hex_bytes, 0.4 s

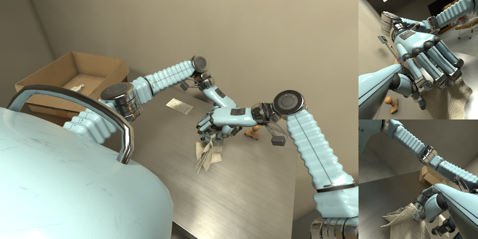R 146 426 376, 0 100 0, -94 0 34, 2, tips 16 79 125, 25 98 127, 7 98 127, -11 95 123, -28 98 107. L 193 445 442, -9 99 -13, -83 0 56, 39, tips 16 -61 127, 25 -117 127, 7 -117 127, -11 -118 122, -28 -121 106. Camera 1462, 6 68 73, 100 -9 0

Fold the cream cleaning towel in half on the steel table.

8007FF800800800800FFF8008008008008008008008008008008008008008008007F57FE89D800800800A2E800800800800800800800800800800800800800800800
